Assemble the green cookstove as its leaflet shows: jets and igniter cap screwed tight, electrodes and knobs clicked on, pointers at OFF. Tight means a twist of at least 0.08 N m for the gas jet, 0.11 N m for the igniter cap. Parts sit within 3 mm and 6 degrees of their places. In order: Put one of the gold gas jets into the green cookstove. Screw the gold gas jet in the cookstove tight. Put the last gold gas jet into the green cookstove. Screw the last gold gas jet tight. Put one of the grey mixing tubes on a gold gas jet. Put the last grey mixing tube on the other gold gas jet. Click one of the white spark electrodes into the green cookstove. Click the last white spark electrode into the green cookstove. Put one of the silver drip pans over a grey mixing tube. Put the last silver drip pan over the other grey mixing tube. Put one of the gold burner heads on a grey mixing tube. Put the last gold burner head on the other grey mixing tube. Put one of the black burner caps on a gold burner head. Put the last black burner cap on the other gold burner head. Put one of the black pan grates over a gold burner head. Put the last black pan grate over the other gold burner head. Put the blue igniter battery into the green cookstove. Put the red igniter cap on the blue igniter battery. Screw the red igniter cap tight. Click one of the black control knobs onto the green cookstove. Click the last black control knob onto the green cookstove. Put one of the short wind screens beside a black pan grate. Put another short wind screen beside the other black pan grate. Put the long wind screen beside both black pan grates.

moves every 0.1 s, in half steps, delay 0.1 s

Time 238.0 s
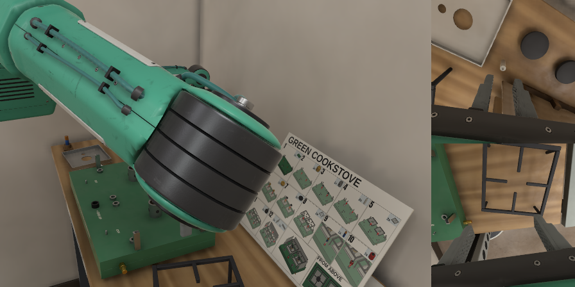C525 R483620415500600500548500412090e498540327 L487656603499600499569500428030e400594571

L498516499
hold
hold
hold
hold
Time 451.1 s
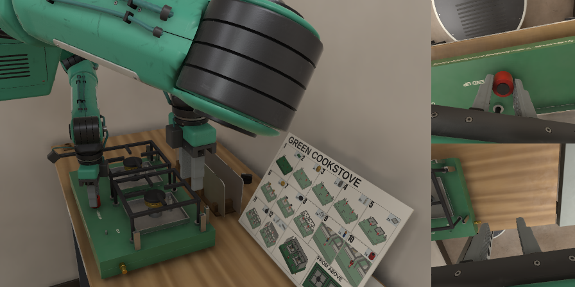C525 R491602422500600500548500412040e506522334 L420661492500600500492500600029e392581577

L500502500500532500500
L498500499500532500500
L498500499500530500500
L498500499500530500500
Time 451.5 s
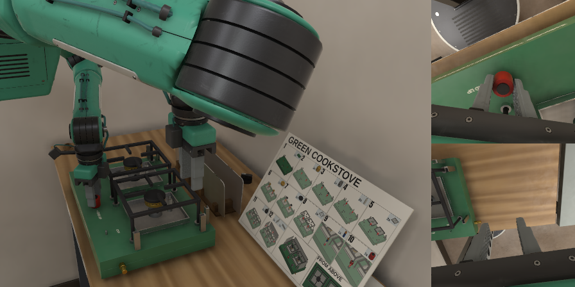C525 R491602422500600500548500412040e506522334 L420661492499600500516500599029e397579578

L498500499500530500500
L498500499500530500500
L498500499500530500500
L498500499500530500500
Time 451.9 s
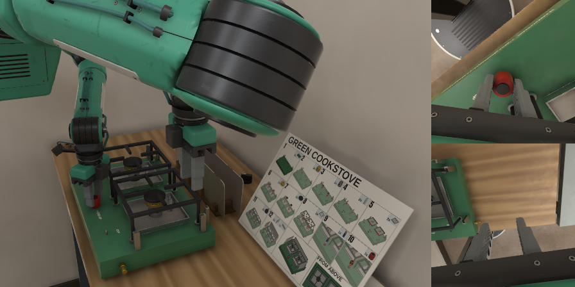C525 R491602422500600500548500412040e506522334 L420661492499600500538500592029e402576578

L498500499500530500500
L498500499500528500500
L498500499498516499500
hold
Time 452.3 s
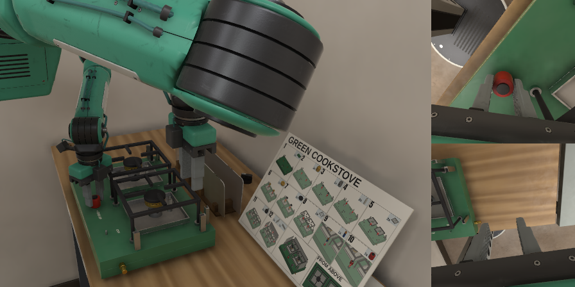C525 R491602422500600500548500412040e506522334 L420661492499600500558500582029e407574578

hold
L498500499500506500500
L498500499500530500500
L498500499500550500500
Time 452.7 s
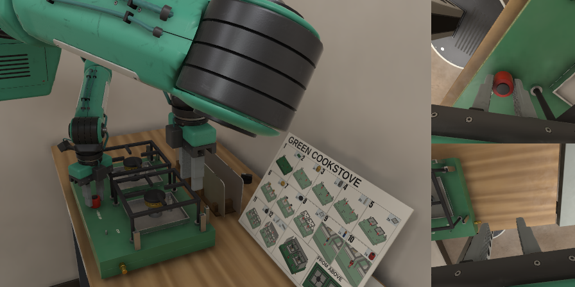C525 R491602422500600500548500412040e506522334 L420661492499600500561500579029e408573578

L498500499500558500500
L498500499498560499500
L498500499498562499500
L498500499500556500500
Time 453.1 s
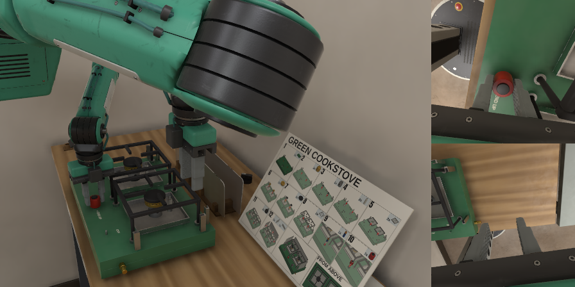C525 R491602422500600500548500412040e506522334 L420661492500600500588500548029e417568576

L498500499500532500500
L498500499500510500500
hold
hold
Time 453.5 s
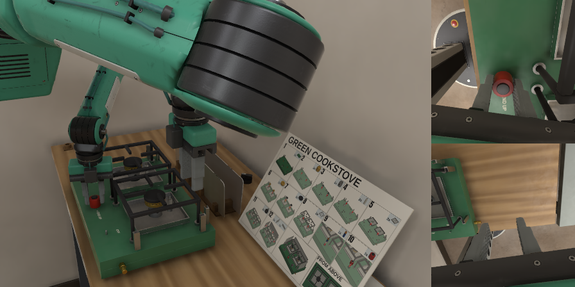C525 R491602422500600500548500412040e506522334 L420661492500600500597500523029e424564574

L497500501500500500516
hold
hold
hold
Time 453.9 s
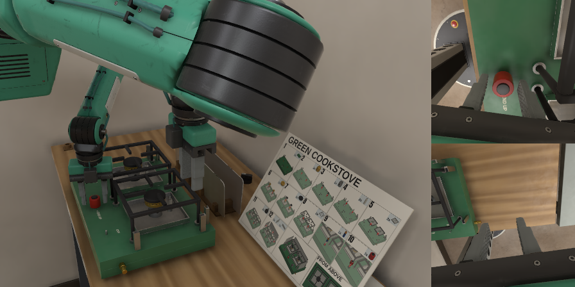C525 R491602422500600500548500412040e506522334 L420661492500600500598500522045e424564574

L497498501
hold
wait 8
L497500501500494500500
L498500499500472500500
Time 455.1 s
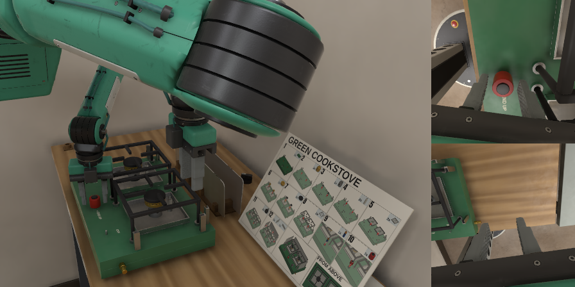C525 R491602422500600500548500412040e506522334 L420661492499600500597501523045e424564574

L498498499500450500500
L496498500501442498500
L495500502501440498500
L496500500500438500500
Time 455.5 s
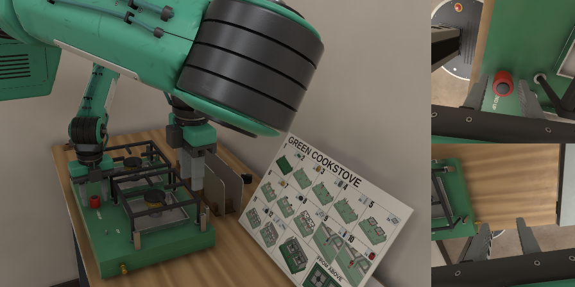C525 R491602422500600500548500412040e506522334 L420661492499600500582500557045e417568576

L497500501500438500500
L500500500501440498500
L500500500501442498500
L497500501500442500500
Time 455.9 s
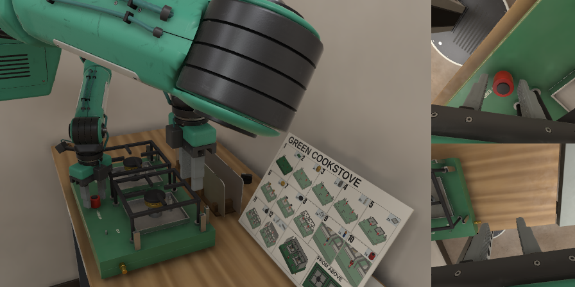C525 R491602422500600500548500412040e506522334 L420661492499600500547500588045e407574578

L497498501500440500500
L497498501501440498500
L497500501501440498500
L496500498500442500500
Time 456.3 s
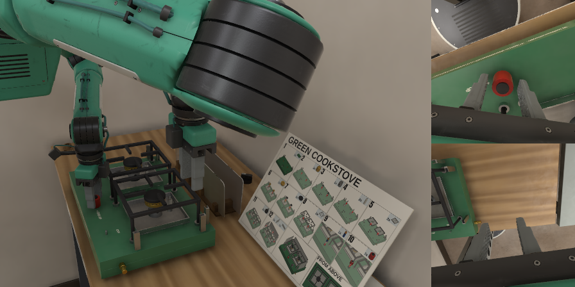C525 R491602422500600500548500412040e506522334 L420661492499600500503500600045e397579578

L498500499500440500500
L498500499501440498500
L497500501501440498500
L497498501500440500500
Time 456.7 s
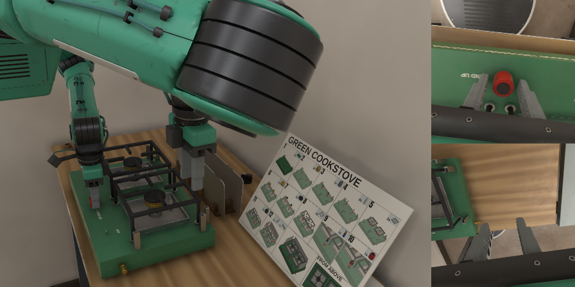C525 R491602422500600500548500412040e506522334 L420661492499600500458500591045e388584576

L498498499500440500500
L498500499500442500500
L498500499501440498500
L497500501501440498500
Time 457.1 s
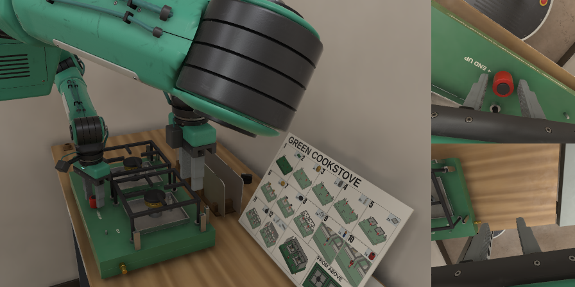C525 R491602422500600500548500412040e506522334 L420661492499600500422499562045e380588573

L496498500500440500500
L497498501500440500500
L497500501501442498500
L497500501500442500500
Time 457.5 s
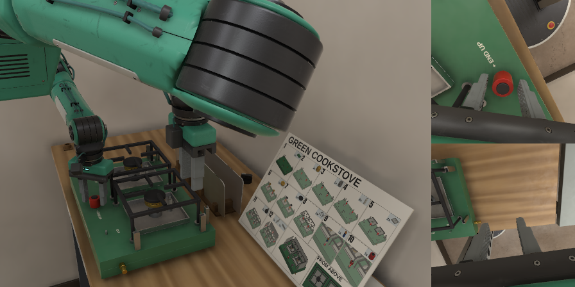C525 R491602422500600500548500412040e506522334 L420661492500600500402500520045e372591570

L498498499500440500500
L498500499500446500500
L498500499500470500500
hold
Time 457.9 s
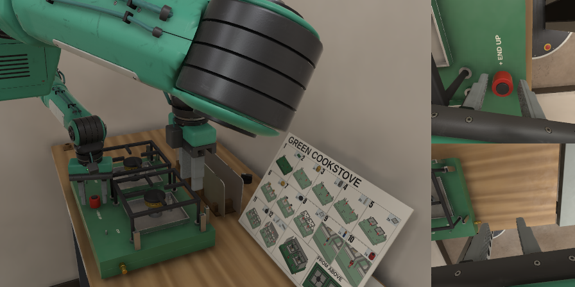C525 R491602422500600500548500412040e506522334 L420661492499600499402499479045e364594566

hold
L499500502501500498500
hold
hold
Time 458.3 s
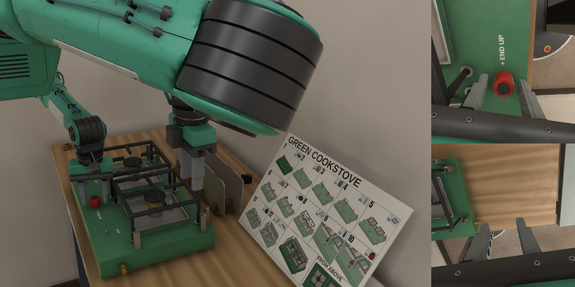C525 R491602422500600500548500412040e506522334 L420661492500600500403500477045e363595565

hold
L498498499500500500493
hold
hold
L497500501500500500493
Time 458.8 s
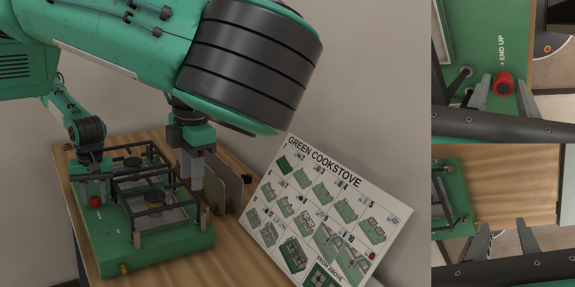C525 R491602422500600500548500412040e506522334 L420661492500600500403500477038e364595565

hold
L497498501500500500493
hold
hold
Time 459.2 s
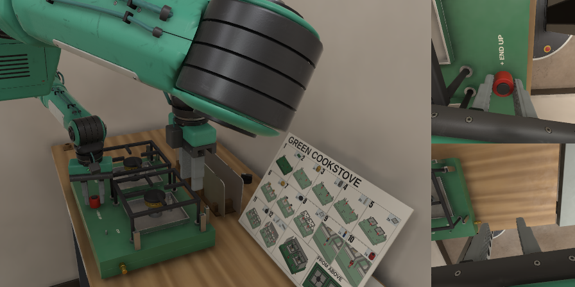C525 R491602422500600500548500412040e506522334 L420661492500600500403500477029e363595565

hold
L498498499500500500493
L498498499500500500504
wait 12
L497498501
hold
hold
L497498501500508500500
L497498501500536500500
L498498499500564500500
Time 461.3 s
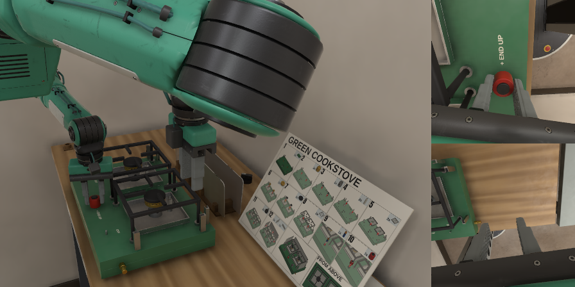C525 R491602422500600500548500412040e506522334 L420661492500600500402499480029e364595565

L498498499500576500500
L498498499500578500500
L498498499500578500500
L498498499500578500500
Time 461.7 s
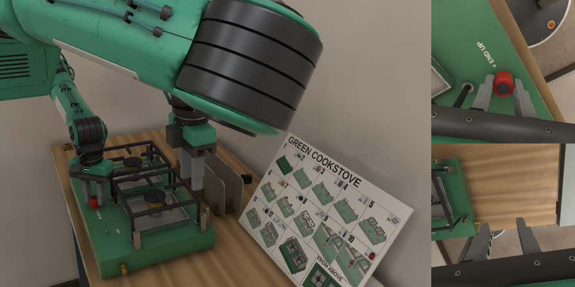C525 R491602422500600500548500412040e506522334 L420661492499600500406499533029e373591570

L498498499498578499500
L498498499498578499500
L498498499500578500500
L498498499500578500500
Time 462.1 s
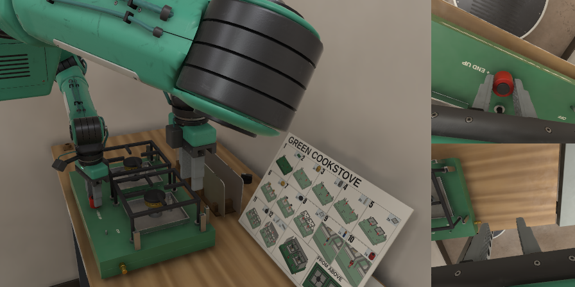C525 R491602422500600500548500412040e506522334 L420661492499600500441500580029e383586575

L498498499498578499500
L498498499498578499500
L498498499500578500500
L498498499500576500500
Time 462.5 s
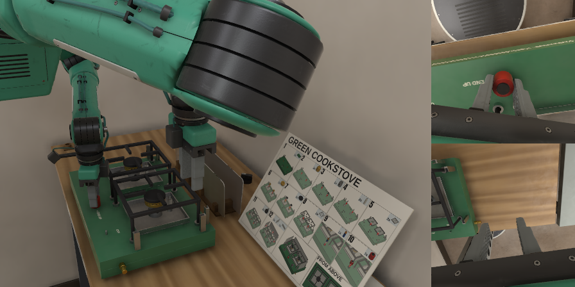C525 R491602422500600500548500412040e506522334 L420661492499600500497500600029e394581577

L498498499498576499500
L497498501498578499500
L497498501500578500500
L497498501500576500500
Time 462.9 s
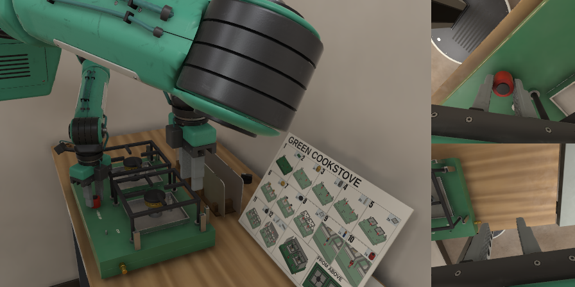C525 R491602422500600500548500412040e506522334 L420661492500600500554500584029e407574578

L498498499500578500500
L498500499500578500500
L497500501500570500500
L497498501500540500500
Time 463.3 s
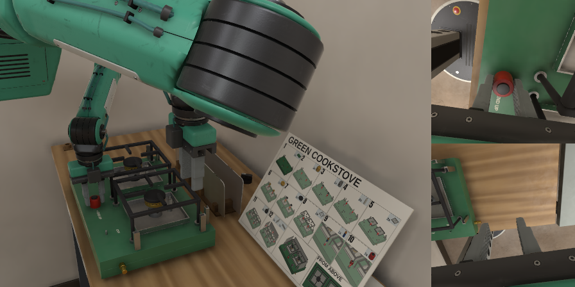C525 R491602422500600500548500412040e506522334 L420661492500600500592500539029e420566575

hold
hold
L497500501500500500516
hold
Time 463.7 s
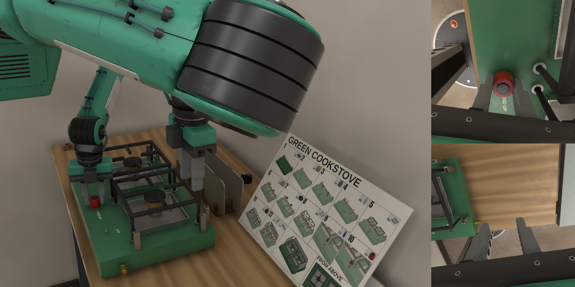C525 R491602422500600500548500412040e506522334 L420661492500600500597500522029e425564574

hold
L497498501
hold
hold
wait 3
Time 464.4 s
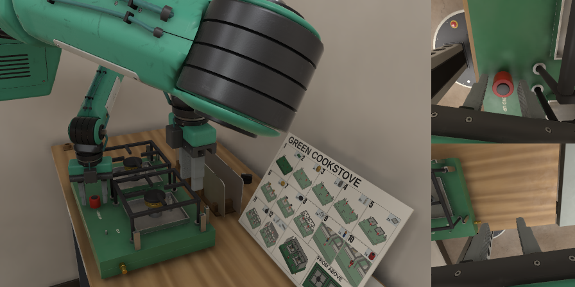C525 R491602422500600500548500412040e506522334 L420661492500600501597500522045e425564574

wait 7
L498500499500484500500
L498500499500458500500
L497498501500444500500
L497498501501440498500
